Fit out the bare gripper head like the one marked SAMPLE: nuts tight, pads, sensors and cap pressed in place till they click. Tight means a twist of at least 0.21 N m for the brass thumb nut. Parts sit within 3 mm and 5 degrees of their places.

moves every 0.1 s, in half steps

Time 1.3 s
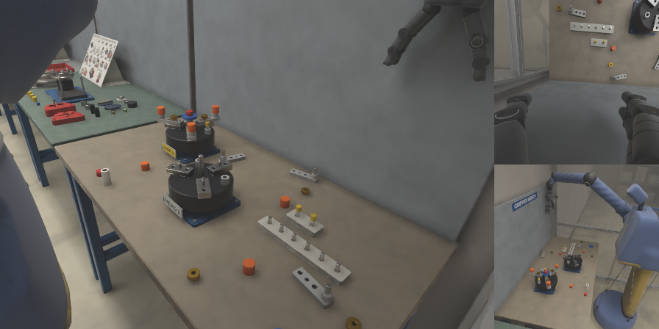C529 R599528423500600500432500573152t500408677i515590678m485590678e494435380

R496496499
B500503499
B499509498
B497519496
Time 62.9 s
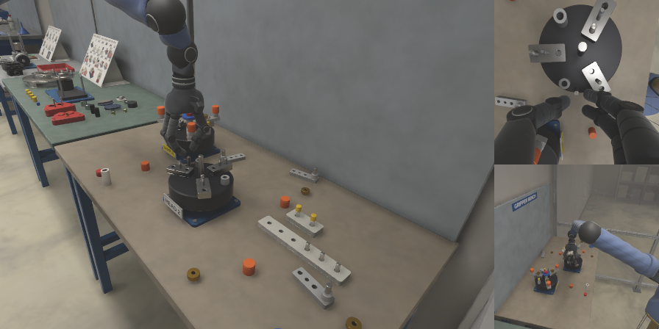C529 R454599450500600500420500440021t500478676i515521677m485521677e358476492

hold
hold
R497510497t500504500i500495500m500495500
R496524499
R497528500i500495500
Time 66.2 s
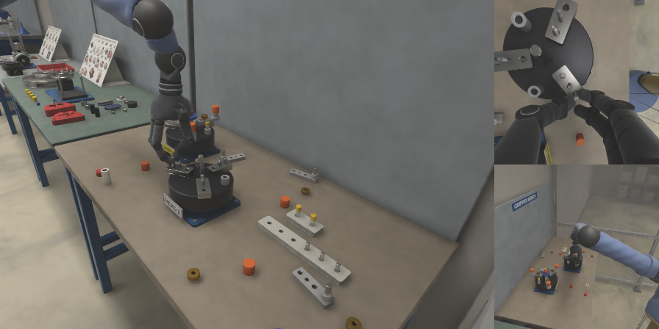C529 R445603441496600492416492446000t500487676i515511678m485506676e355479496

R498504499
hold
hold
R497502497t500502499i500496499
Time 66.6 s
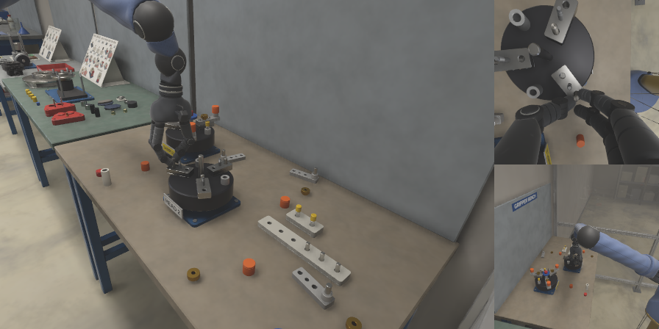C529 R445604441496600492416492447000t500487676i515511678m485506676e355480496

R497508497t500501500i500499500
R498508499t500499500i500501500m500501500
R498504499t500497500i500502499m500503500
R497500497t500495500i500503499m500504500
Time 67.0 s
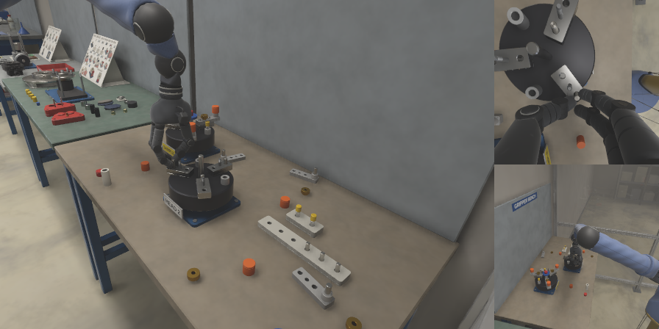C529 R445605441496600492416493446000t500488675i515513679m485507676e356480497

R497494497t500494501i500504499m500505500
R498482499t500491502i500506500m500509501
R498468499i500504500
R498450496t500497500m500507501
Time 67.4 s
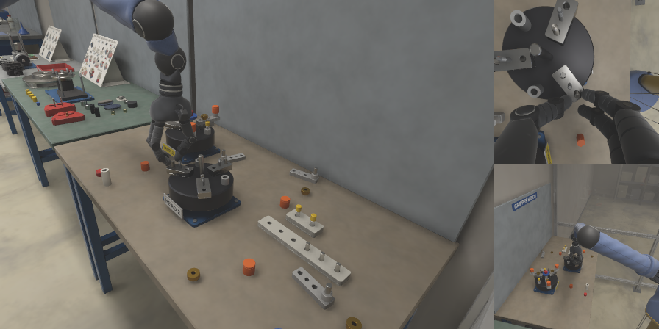C529 R445603441496600492416493446012t500481676i515517678m485513677e355479496

R498438496
R497430497t500501500m500502501
R497430497
R500442497
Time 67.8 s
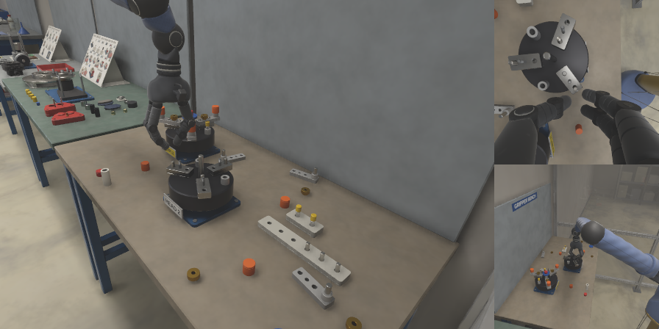C529 R445588441497600492416493446017t500480676i515519678m485519678e351472494

R500460497
R498478499
hold
hold
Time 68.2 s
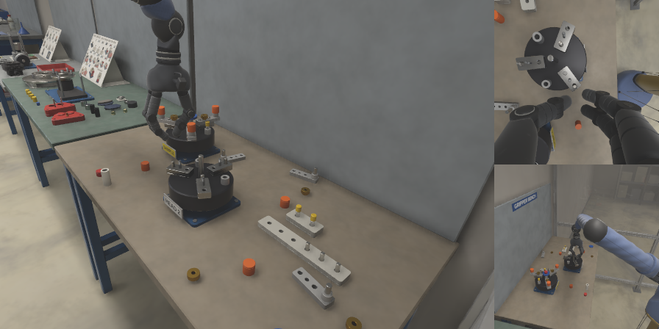C529 R445583441496600492416493447016t500480677i515519678m485519678e349469492

hold
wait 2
R498498496
hold
hold
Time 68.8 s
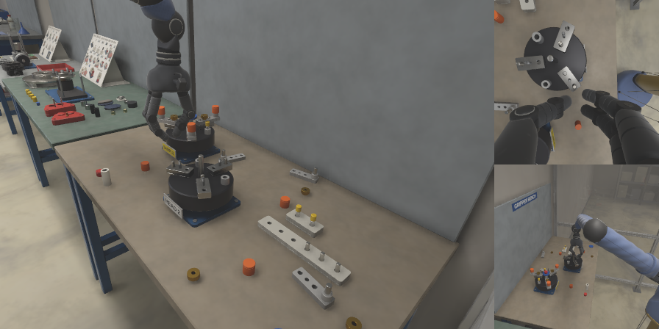C529 R445583441496600492416493447016t500480677i515519678m485519678e350469492

R497496497
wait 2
B500496494
B500487484
B499478472
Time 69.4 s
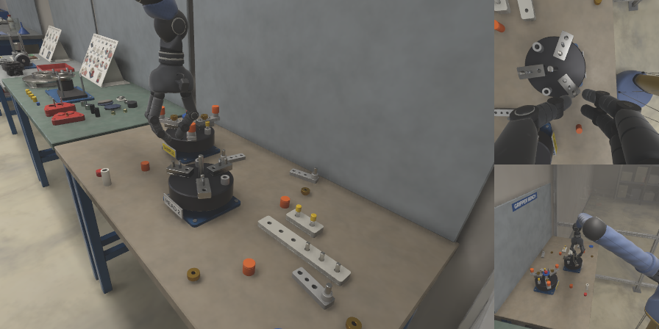C529 R450583435496600492414493449016t500480677i515519678m485519678e355469490

B498470462
B498463453
B498459447
B497457445
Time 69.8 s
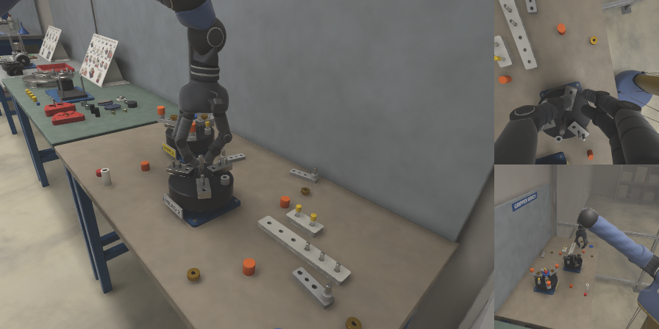C529 R474584402495600493408492462016t500480677i515519678m485519678e385469472

B497457445
B497459448
B498463452
B498470461
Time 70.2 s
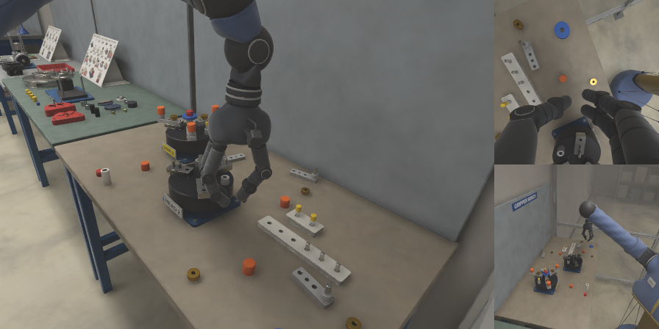C529 R493584366494600494403492476016t500480677i515519678m485519678e415469448

B499478471
B499487483
hold
hold
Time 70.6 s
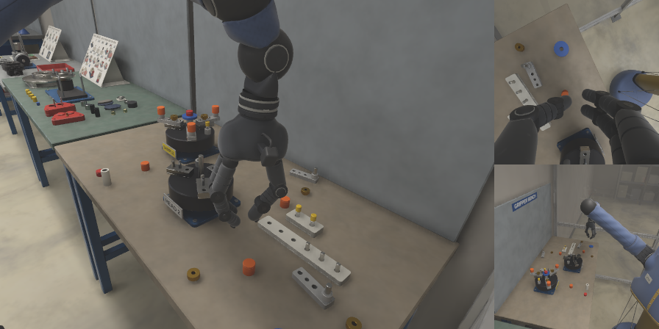C529 R496583356494600494402493480016t500480677i515519678m485519678e425469438

hold
hold
hold
hold
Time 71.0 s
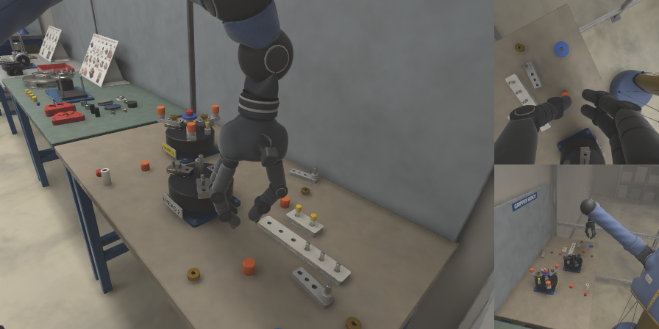C529 R497584356494600494402492480016t500480677i515519678m485519678e426469437

hold
hold
R505510504500504500500t500496500i500504500m500504500
R517526511501508498500
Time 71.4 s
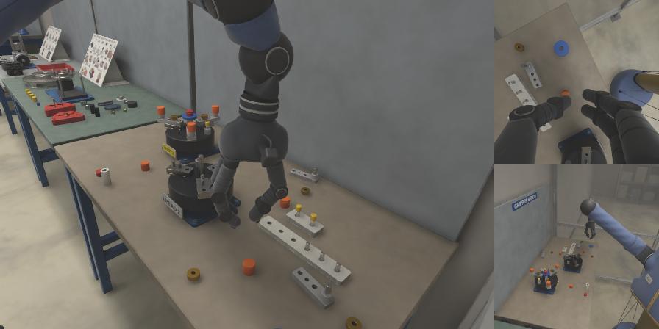C529 R498585357493600494402493482019t500478677i515520678m485520678e426469438

R536540525503514497500
R550546537503520497500
R561548546503524497500
R568550552502526494500
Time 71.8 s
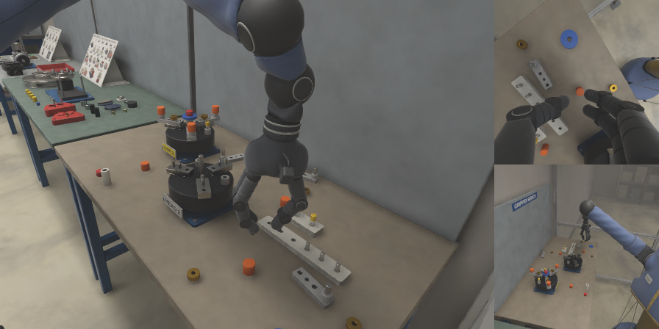C529 R509596365494600497400494497024t500476677i515523678m485522678e431473435

R571550555502526494500
R570550554502528494500
R570550554504528493500
R570550551504526493500
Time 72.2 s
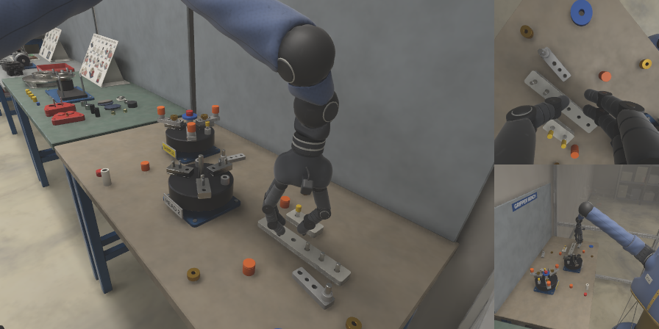C529 R525608377497600499401497516024t500476677i515523678m485522678e437478432

R564548548502524494500
R556546542502520494500
R538538532502514494500
R520526517501508496500e520520488
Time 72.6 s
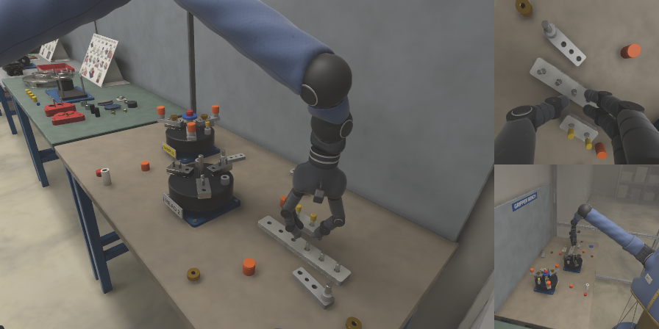C529 R536617385499600500404499528024t500476677i515523678m485523678e443484429

R506512505500504497500
hold
hold
hold
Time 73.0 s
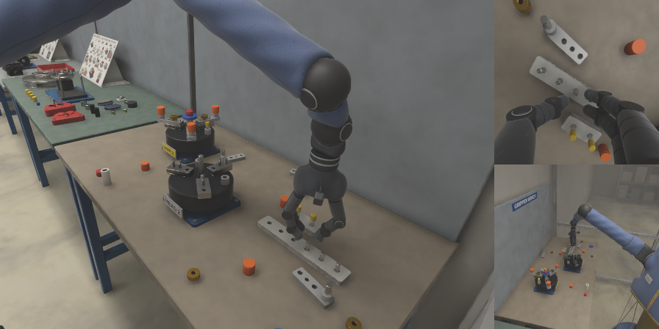C529 R537619385500600500405500530024t500476677i515523678m485523678e444484428

hold
R498496499
R501496496
hold
R498496496
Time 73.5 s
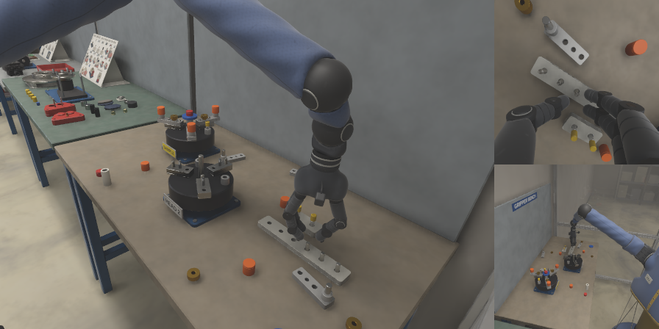C529 R537619385500600500405500530024t500476677i515523678m485523678e444484428

hold
hold
R496510502t500503500i500498500m500497500
R497522503t500505500i500495500m500494500
R499528504t500505500
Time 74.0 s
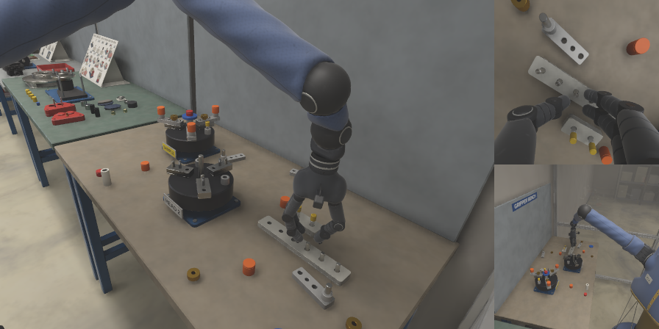C529 R537621385500600500405500530020t500478677i515521678m485520678e445486428

R499522504t500505500i500495500m500494500
R497516500t500505500i500495500m500494500
R497510497t500505500i500495500m500494500
Rt500505500i500495500m500494500
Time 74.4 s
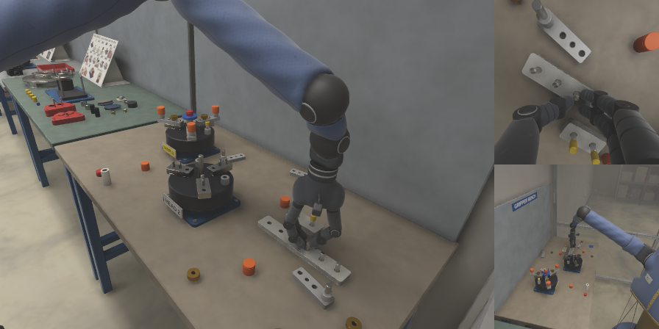C529 R537626386500600500405500530008t500484677i515515678m485513679e446488429

Rt500505500i500495500m500494500
Rt500505500i500495500m500495500
Rt500501499i500499499m500499499
Rt500503498i500497498m500498498
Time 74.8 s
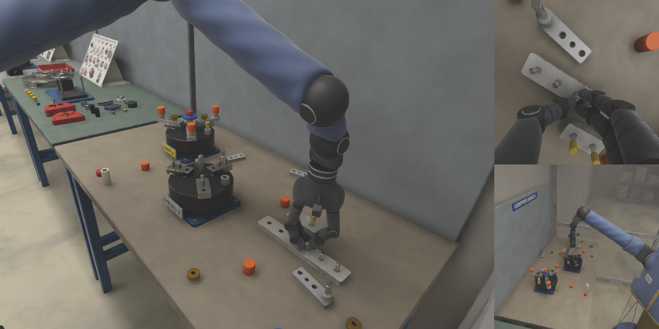C529 R537626386500600500405500530000t500488677i515513679m485508679e446489429

Rt500504497i500496497m500498498
Rt500505498i500495498m500497499
hold
R497494500
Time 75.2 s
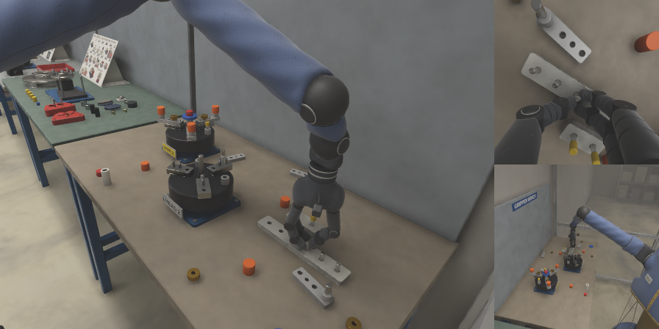C529 R537626386500600500405500530000t500489676i515513678m485506677e446489429

Rt500503499
R496492499
R496478499
R490460502500504500500
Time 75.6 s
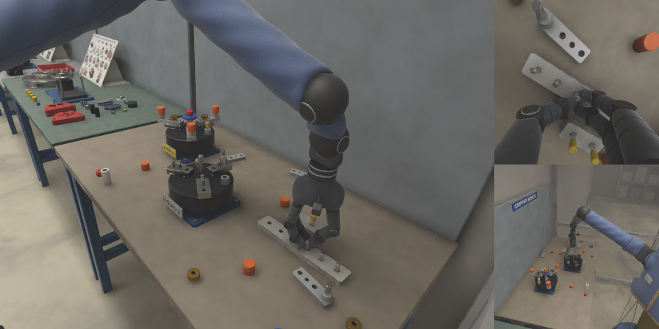C529 R537626386500600500405500530000t500489676i515513678m485505677e445488429

R471440515500516500500
R447428531500530500500
R430422543499536502500
R420426548500538503500
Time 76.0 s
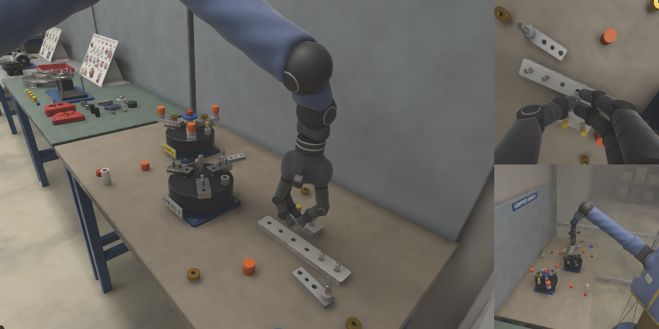C529 R528611392500600500412500547000t500489676i515513678m485505677e434475433

R417430553499540504500
R414436553500542506500
R411440553500544506500
R410442555502546504500e422438505
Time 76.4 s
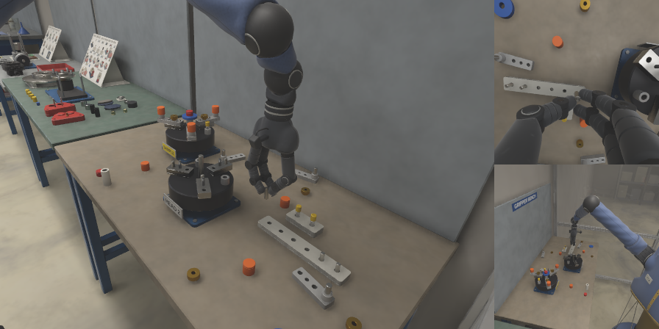C529 R510598403498600501430498572000t500489676i515513678m485505677e416460438

R408444556502546504500e421440504
R407446558500548506500e419444503
R406454559500548506500e421450501
R403460559502548504500e419454500
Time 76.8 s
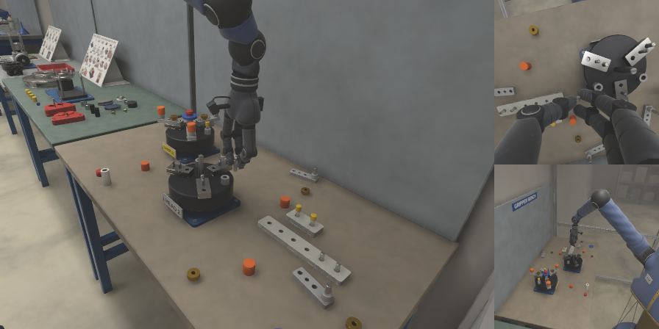C529 R491588415497600503459497591000t500489676i515513678m485505677e396447440

R403468559502546504500e419460503
R400478560502548504500e421466504
R400500560502546504500e430478509
R404520558503544503500
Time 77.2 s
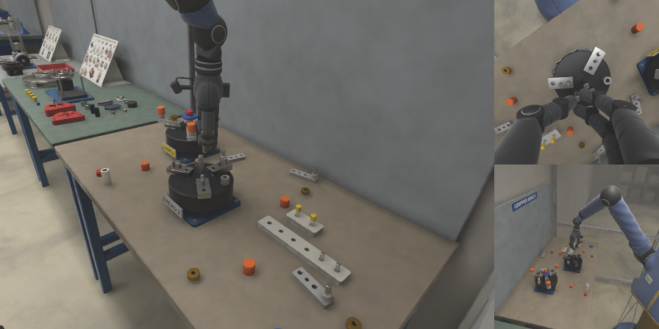C529 R470584428497600505493495600000t500489676i515513678m485505677e376439441

R424548546503536503500
R447568531503526503500
R473568517
R489548507502504501500
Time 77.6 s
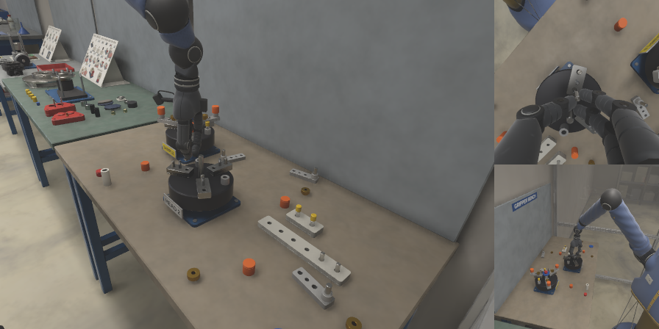C529 R458597436497600507513494599000t500489676i515513678m485505677e372443448

R494522500
hold
hold
hold
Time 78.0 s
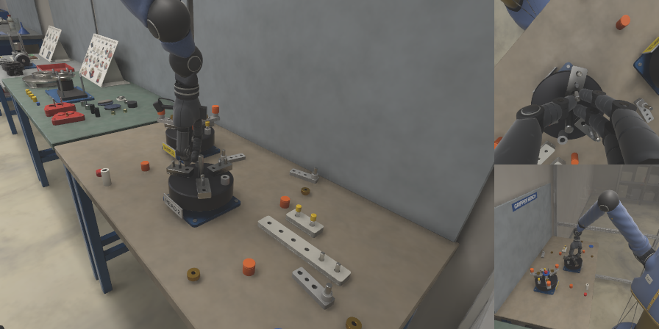C529 R458600436497600507513493599000t500489676i515513678m485505677e374444449

R502502494
R505508491
R502512491
R498512496
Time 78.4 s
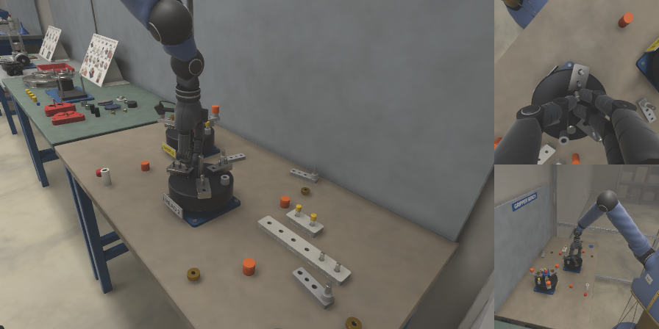C529 R459602435497600507513493599000t500489676i515513678m485505677e376445449

R497508497
hold
hold
hold
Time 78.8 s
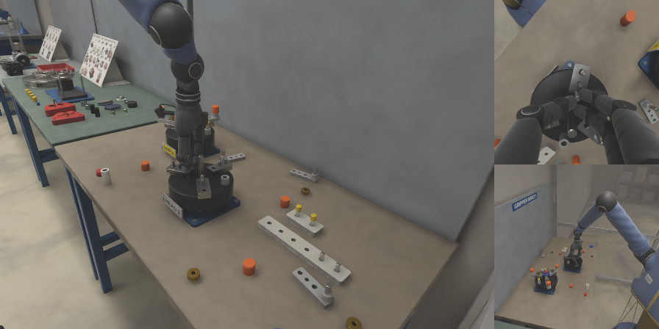C529 R459603435497600507513493599000t500489676i515513678m485505677e377446450

R497502500t500501500i500497499
R497506500t500499500i500499500
R498508499t500498500i500502500m500502500
Rt500497500i500503500m500503500e513504500
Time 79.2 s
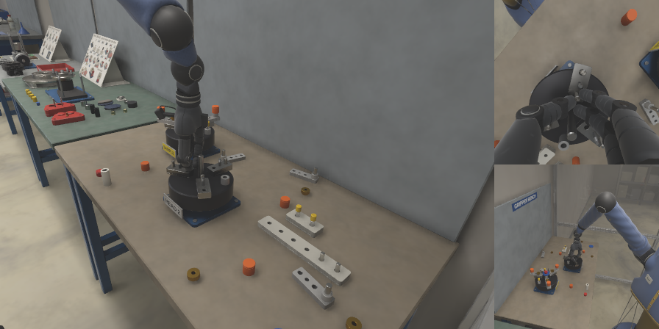C529 R459605435497600507513493599000t500488676i515513678m485505677e378447450

R498498499t500496500i500504500m500505500
R498490499t500491501i500508500m500512501
R497476497t500487501i500508500m500514501
R498458496500498500500t500490501i500505500m500512501
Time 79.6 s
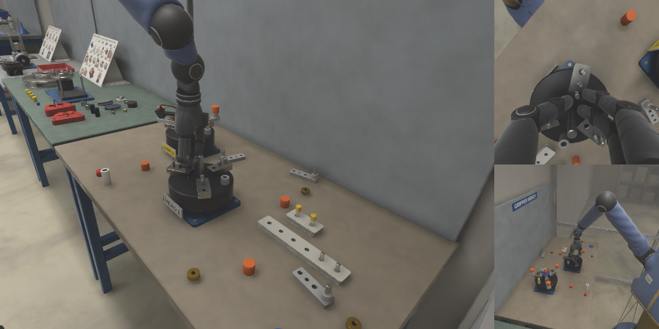C529 R459603435497600507513493599015t500480676i515520678m485515677e377446449

R509436489498490499500t500496500
R525420482498478499500e495472469
R550428466498466499500
R570446451498458499500m500501500
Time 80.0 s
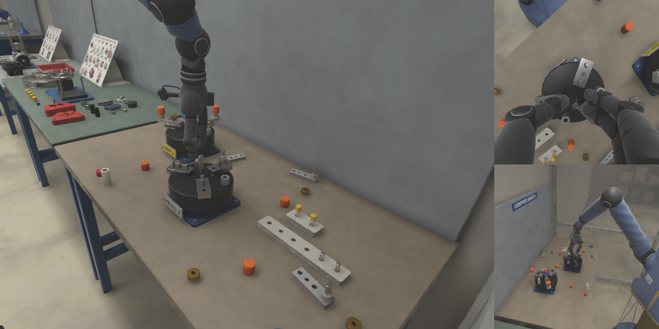C529 R463591432497600506502494600024t500476677i515522678m485522678e375440443

R585472443498452499500
R590490440498448499500
R588504438497448497500
R586512439497446497500e593542492
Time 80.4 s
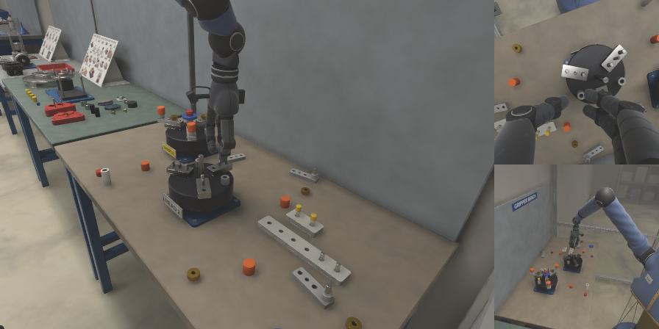C529 R484586419496600503462495593024t500476676i515522678m485522678e390445441

R583520439498446496500
R583526439498448496500
R584532440498448496500
R585534443501448496500
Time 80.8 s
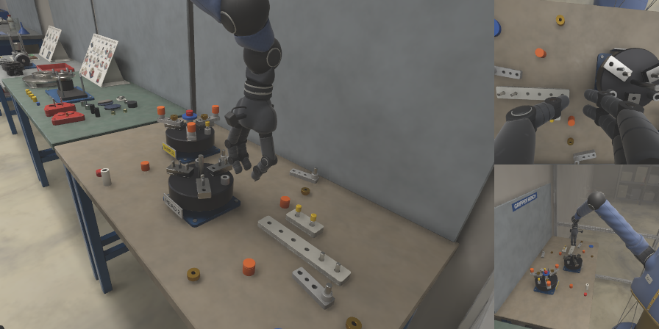C529 R500591407496600500433497574024t500476676i515522678m485522678e409455439

R582536443501450496500
R579538441501452496500
R577542442501454496500
R579544444501454496500
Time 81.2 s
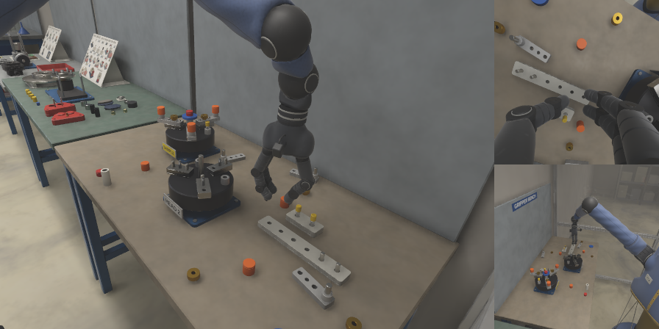C529 R518600395497600500411497545024t500476676i515522678m485522678e427468435

R576546447501454496500
R574550447501456496500e579570459
R571550450501460496500
R560546457501466496500
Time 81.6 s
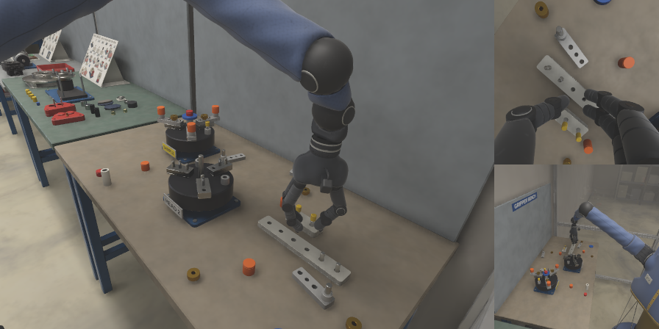C529 R537612383498600499400498509024t500476676i515522678m485522678e443481427

R541538469501474496500
R524526481501484496500
R509512492
hold
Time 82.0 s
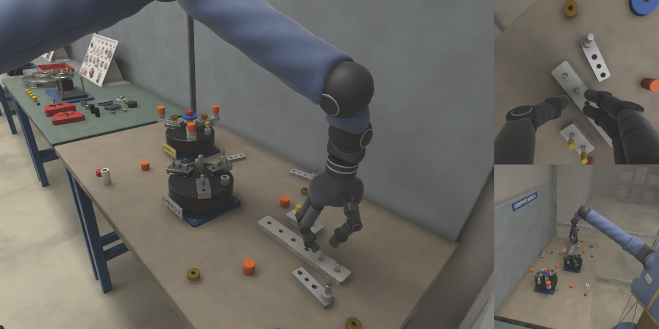C529 R544619378500600499400500496024t500476676i515522678m485522678e449489423

hold
hold
R497510500t500504500i500496500m500497500
R497524500t500505500i500495500m500496500
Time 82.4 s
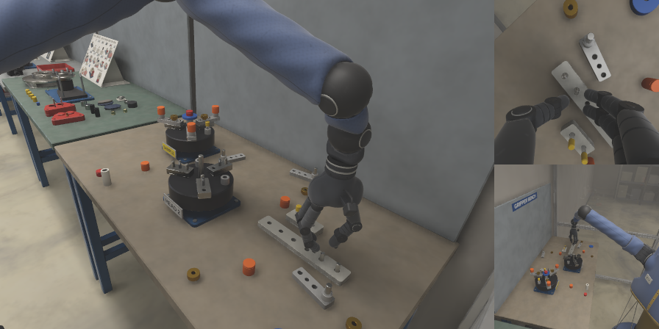C529 R544619378500600499400500496024t500476676i515522678m485522678e450489424

R497528500i500495500m500496500
R497522500501498498500t500505500i500495500m500496500
R496516499t500505500i500495500m500496500
R496510499t500505500i500495500m500496500
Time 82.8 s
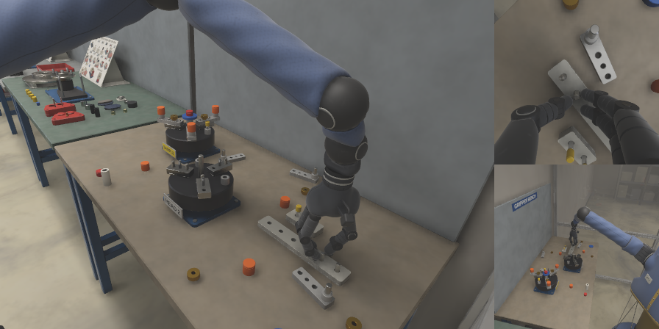C529 R543625378501600500400501495012t500483676i515516678m485517678e451493424

Rt500505500i500495500m500496500
Rt500505500i500495500m500496500
Rt500505500i500494500m500496500
Rt500499500i500499499m500496500
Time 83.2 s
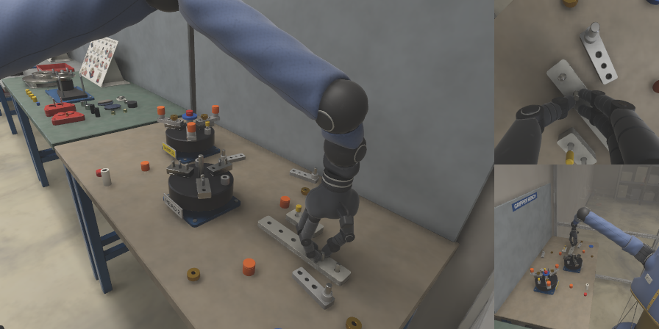C529 R543626378501600500400501495004t500487677i515512679m485513678e451493424

Rm500496500
Ri500500499m500496500
Rt500503499i500498499m500501500
Rt500506498i500496499m500499499
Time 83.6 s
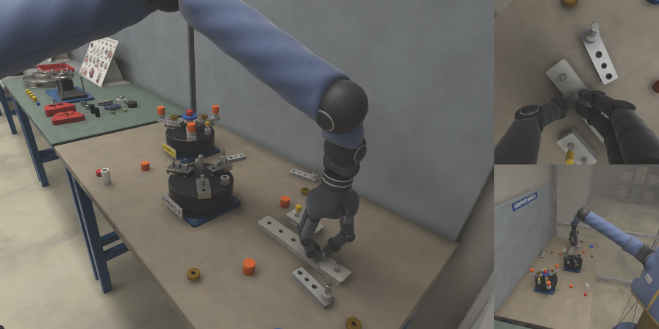C529 R543626378501600500400501495003t500486677i515512678m485509678e451493424

Rt500505498m500500499
Rt500503499
R497492500
R496478499
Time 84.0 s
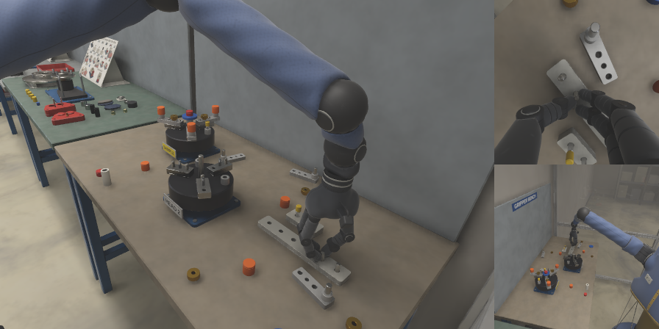C529 R543626378501600500400501495000t500488676i515512678m485509677e451493424

R492464501500494500500
R471456510499468502500
R446454520499440502500
R425454531499422502500
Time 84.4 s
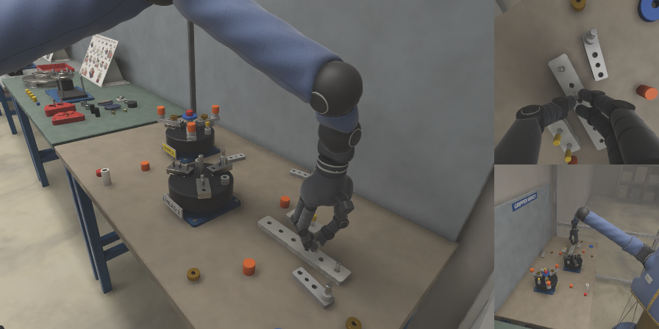C529 R538618381500600499404500473000t500488676i515512678m485509677e446490431

R414456534497414503500t500503499i500495498e446510580
R411460535496410502500e442514582
R411462535496410502500t500504499m500499500
R412466533497412503500i500494498
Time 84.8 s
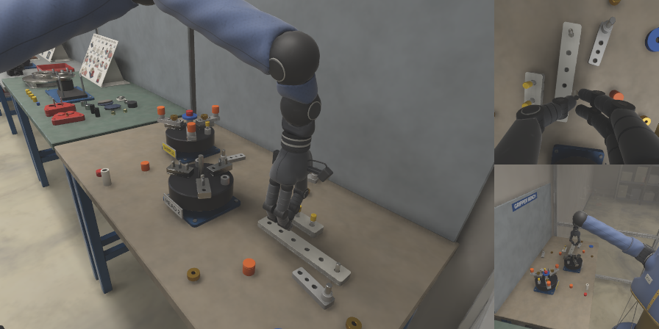C529 R520610388501600497439499421000t500488676i515512678m485509677e431492450

R412468533497412503500
R415470533496412502500
R418472533497414500500e431496551
R418472533497414500500e428468536
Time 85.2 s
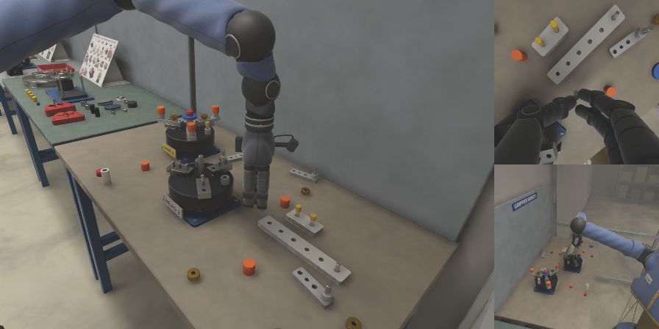C529 R503604396504600496499496400000t500488677i515511678m485508677e414494465

R413472532497414500500e427478538
R412476533497416500500e422478536
R411480535497416500500e418466525
R415482533498418499500e420442508
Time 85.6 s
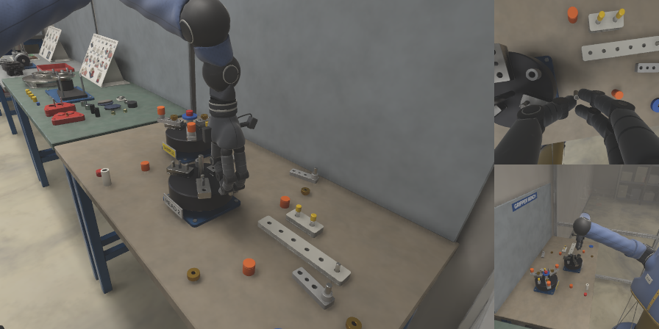C529 R485599403507600497558494419000t500488677i515511678m485508677e396486472

R419490531498422499500e427456509
R438498524498440499500e452486514
R462510515500462500500
R482510506499482502500
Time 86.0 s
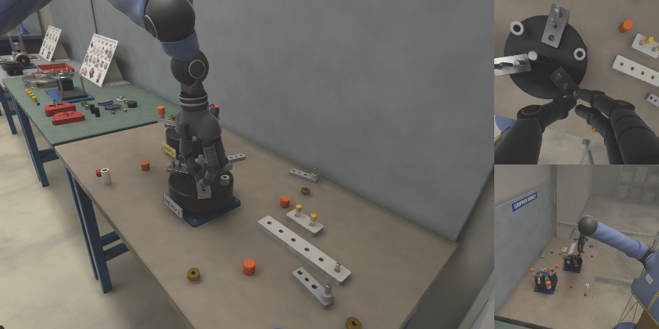C529 R472599409509600500587492452000t500488677i515511678m485508677e383481475

R493504499
hold
R496496499502500501500
hold
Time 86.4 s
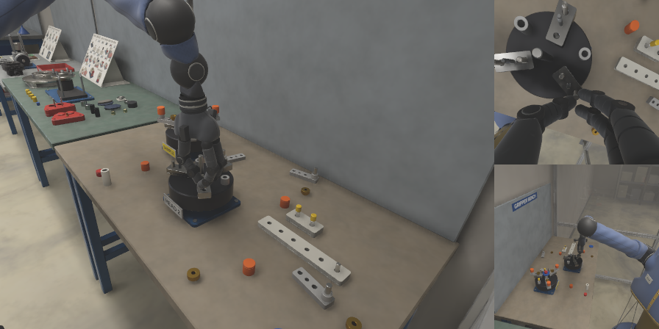C529 R471600409508600500589493454000t500488677i515511678m485508677e383481475

hold
R497500497
R494506495
R494512495
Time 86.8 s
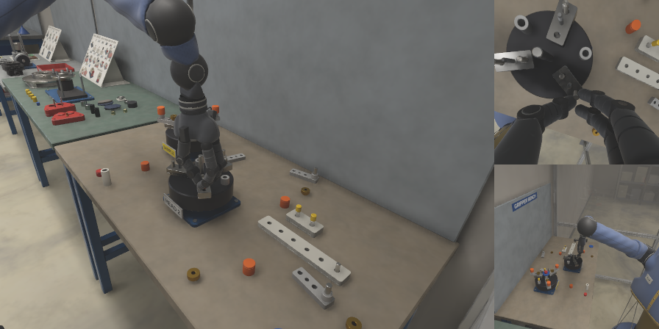C529 R471601409508600500589493454000t500488677i515511678m485508677e383482475

R497512497
R498508499
hold
hold
